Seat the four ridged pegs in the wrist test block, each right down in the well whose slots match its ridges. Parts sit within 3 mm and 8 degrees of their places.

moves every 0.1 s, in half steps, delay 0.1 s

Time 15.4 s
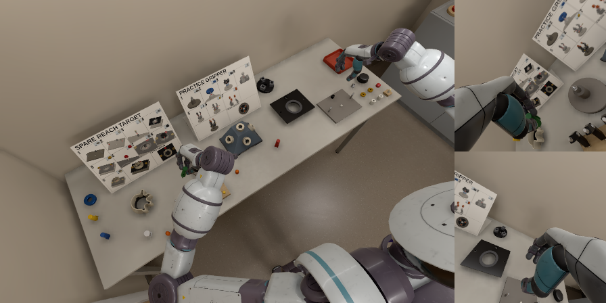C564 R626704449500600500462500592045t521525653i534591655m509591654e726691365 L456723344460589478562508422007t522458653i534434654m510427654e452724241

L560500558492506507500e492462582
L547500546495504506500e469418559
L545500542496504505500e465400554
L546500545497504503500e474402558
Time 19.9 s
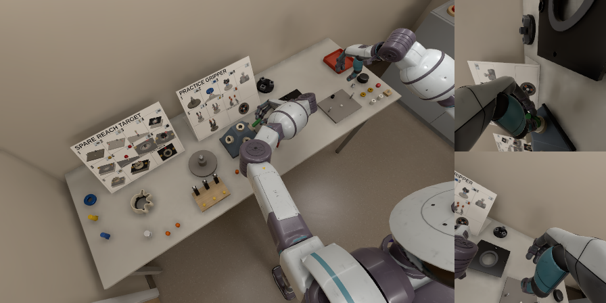C564 R626704449500600500462500592045t521525653i534591655m509591654e726691365 L534766427428554456548492412008t521458653i533433654m509427654e520701340

L498502495490508493500
hold
hold
hold
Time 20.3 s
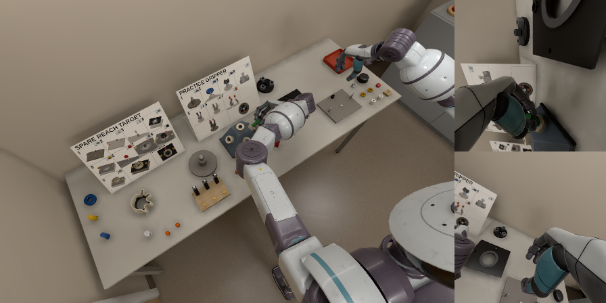C564 R626704449500600500462500592045t521525653i534591655m509591654e726691365 L533766426428555457543485411008t521458653i533433654m509427654e517701339

L495504498504496502500
L490510493506494505500
L486512492506496505500
L490510493504498502500
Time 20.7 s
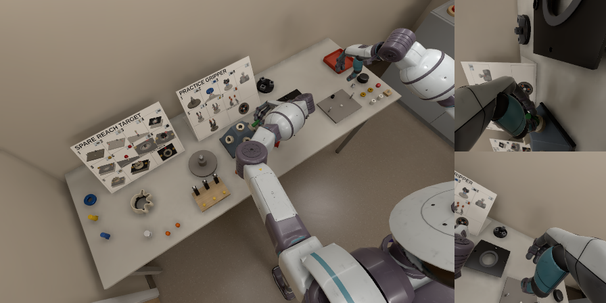C564 R626704449500600500462500592045t521525653i534591655m509591654e726691365 L531767425428554456546489412008t521458653i533433654m509427654e517702338

hold
L497504497t498485495
Lt499483494i499505498m499512495
Lt499481493m499513494
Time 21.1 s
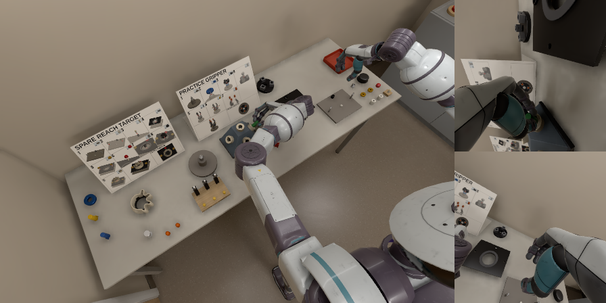C564 R626704449500600500462500592045t521525653i534591655m509591654e726691365 L531768425428555457546490412008t521458653i533433654m509427653e516703338

Lt500480493i499506497m499514494
Lt500490497i500503499m500507497
L495504498t500501500i500500501m501500500
Li500499500
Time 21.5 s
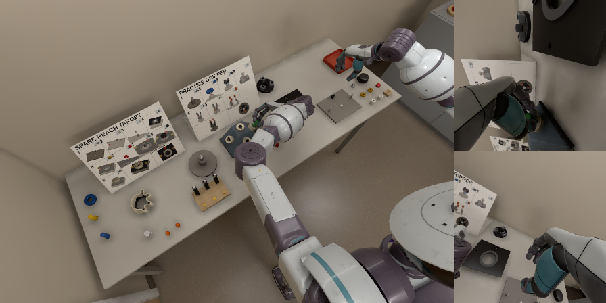C564 R626704449500600500462500592045t521525653i534591655m509591654e726691365 L531768425428555457546490412007t520458652i533434654m508426653e516703338

L496502498t500501500i499499500m500499500
Lt500501500i500498500
L498500499t500501500i500498500m500499500
Lt500505500i500494500m500495500
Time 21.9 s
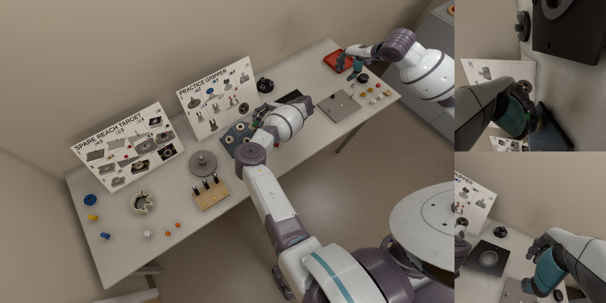C564 R626704449500600500462500592045t521525653i534591655m509591654e726691365 L530768425428555457546490412012t520460653i533432654m508424654e516703338

L502498501t500510500i500490499m500490500
L505496502t501512501i500483500m500486501
L510492507t501512501i500483501m501488501
L522482514e519484511
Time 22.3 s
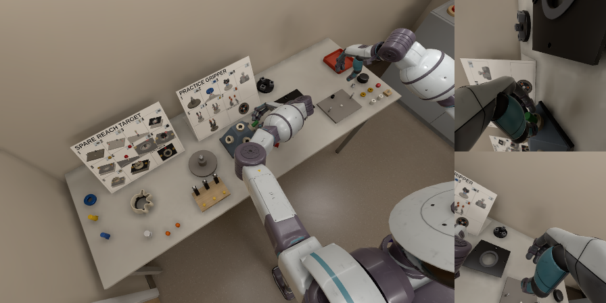C564 R626704449500600500462500592045t521525653i534591655m509591654e726691365 L531768425429555456546490412034t521470653i533418654m508413654e517703338

L538466522499502497500t500503500m500498500
R489506491500498500500 L536446508499504488500m500501500
R469518477500494500500 L514426473498508479500m500501500
R442532458500490500500 L478420442500512471500e378466460
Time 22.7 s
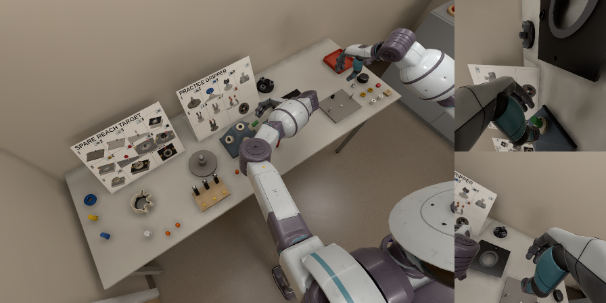C564 R626704448500600500461500592045t521525653i534591655m509591654e726691365 L537762428430557457544488411045t521475653i533410655m509409655e519699340

R418542443500486500500 L447430419500514467500e351474435
R407548434500484500500 L429444409498514466500e345484415
R407552434500482500500 L426450405498514466500e351492402
R411554436500482500500 L430454407500516465500e360494391
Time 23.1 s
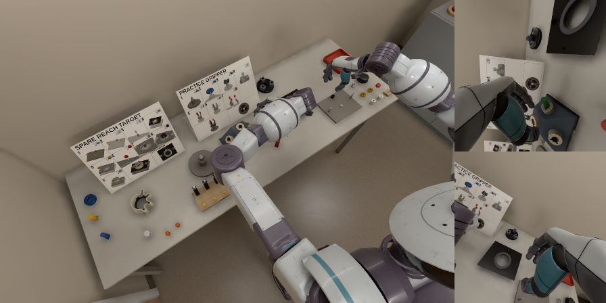C564 R608713436500600500452499588045t521525653i534591655m509591654e720698367 L529747411440572465529480407045t521475653i533410655m509409655e485693324

R412552436500482500500 L430454407500518465500e370494380
R411550434498480499500 L430452407500518465500e380492371
R410552433498478499500 L429458404500520465500e389494362
R409552435500480500500 L428458406502520466500e397492353
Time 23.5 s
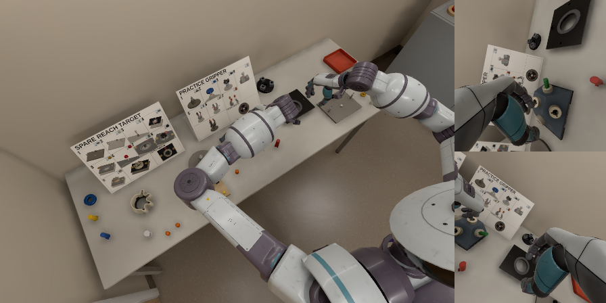C564 R593723425500600500442500582045t521525653i534591655m509591654e713703369 L518739396453584473513477404045t521475653i533410655m509409655e466692305

R410552437500480500500 L426458405504520467500e407488342
R411556436500480500500 L428458406504522467500e417482333
R414560437500480500500 L429460404506522468500e430476328
R417566441499482502500 L429460404508522468500e442470322
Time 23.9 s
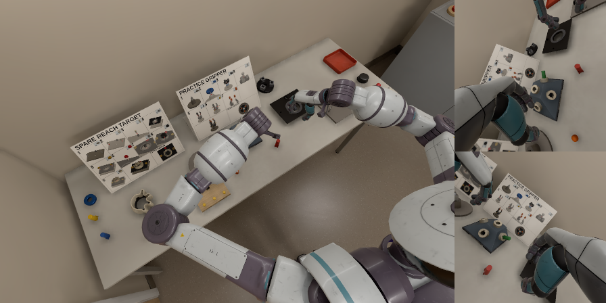C564 R574733412500600500431500572045t521525653i534591655m509591654e702712372 L505731377469594483493480402045t521475653i533410655m509409655e447690275

R424576446499482502500 L425464403510522469500
R443580457500486500500 L424474400509522471500
R466570474500490500500 L424488400511522472500
R487550490500494500500 L438510415509520475500
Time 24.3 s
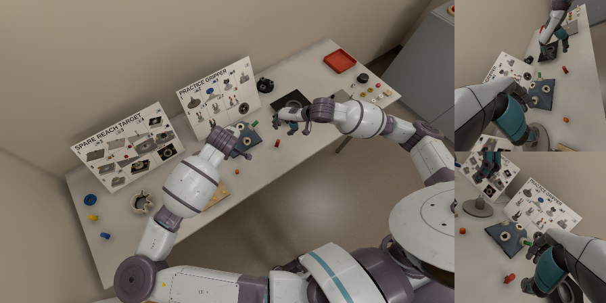C564 R559748401500600500423500563045t521525653i534591655m509591654e691721372 L491724359487599493474490404045t521475653i533410655m509409655e438684239

R497528497499496502500 L459532444506514481500
R501510503 L480538476503508488500
L494528495501504494500
R501502503500500500500 L498512499
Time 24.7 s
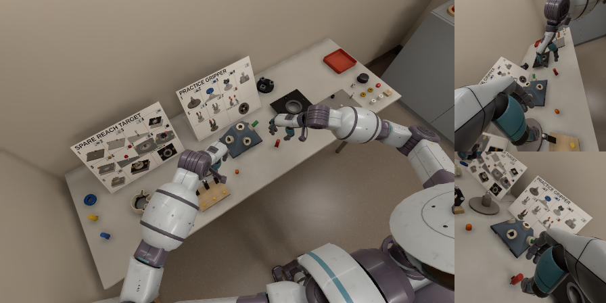C564 R557755399500600500421500561045t521525653i534591655m509591654e691724370 L483728346499600500463500407045t521475653i533410655m509409655e438679216

hold
hold
hold
hold
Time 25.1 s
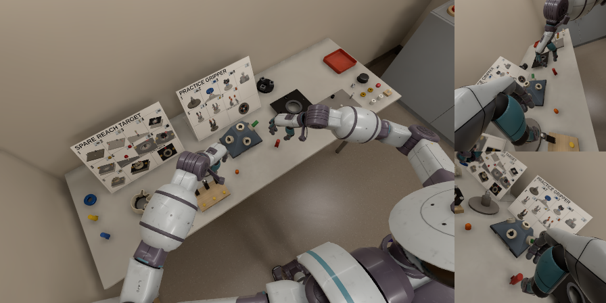C564 R557755399500600500421500561045t521525653i534591655m509591654e691724370 L483729346500600500463500407045t521475653i533410655m509409655e438679216

R502516501t500502500i500497500m500498500
R503532499t500505500i500494500m500495500e507506494
R503548497e507512490
R501552498t499500500i500498500m501500500e506516487
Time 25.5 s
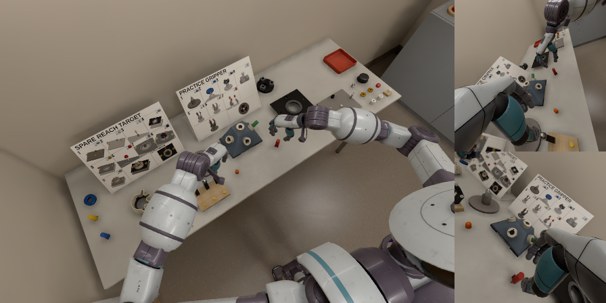C564 R558759399500600500421500561039t522528653i534587655m509588654e692726369 L483730346500600500463500407045t521475653i533410655m509409655e438679216

R501548498t500506499i500496499m500497499
R501540498t500500501i500500499m500499500
R500530500t500501500i500499500m500499500
R500526500t501507498i499497499m500496499
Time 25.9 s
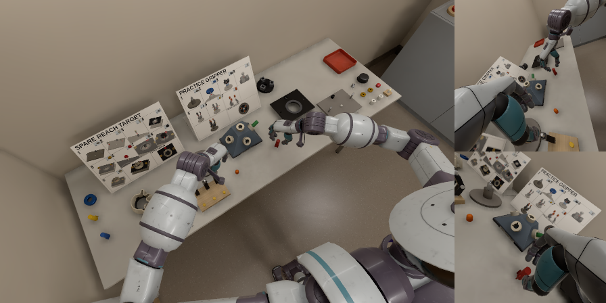C564 R558768399500600500421500561033t521531653i534584654m509585654e693729366 L483729346500600500463500407045t521475653i533410655m509409655e438679216

R500518500t500501500i500501500m500499500
Rt500499500
Rm500502501
hold
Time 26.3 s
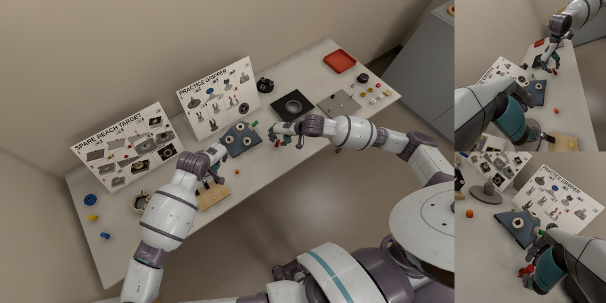C564 R558771399500600500421500561032t522532653i534584654m509584654e693730366 L483729346500600500463500407045t521475653i533410655m509409655e438679216

hold
Rt500503500i500498500m500497500
Rt500505500i500496500m500495500
Rm500495500
Rt500504500i500496500m500495500
